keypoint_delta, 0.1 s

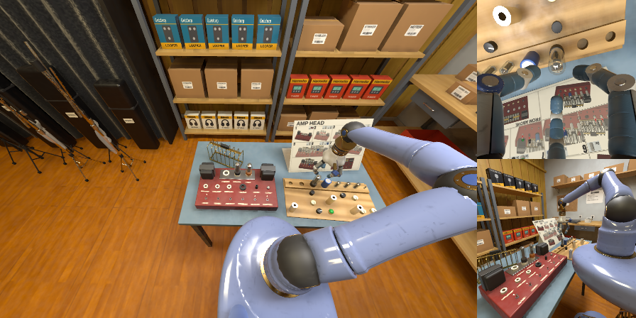R 406 636 421, 0 100 0, -64 0 77, 46, tips 0 -31 146, 27 16 146, -27 16 146. Base. Head 0 52. Camera 793, 0 79 61, 100 0 0

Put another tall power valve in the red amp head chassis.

R500505501503500496497500503t500499500i501500500m500500500 B500500500
